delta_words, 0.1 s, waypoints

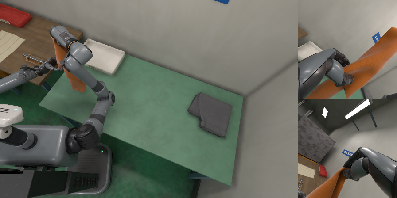R -417 622 630, -55 64 53, -46 -77 44, 1, tips 17 37 124, 24 53 126, 6 54 125, -13 48 121. L -467 850 627, 98 0 -18, -18 0 -98, 29, tips 17 -22 123, 25 -67 125, 6 -68 125, -15 -69 121. Base. Camera 1162, 7 90 44, 100 -8 0

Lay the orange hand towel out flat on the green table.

R right 1 close 1t503529487i498480491m500489495r500500500 L right 2 close 11t500495500i500507500m500507500r501508500 B500500499
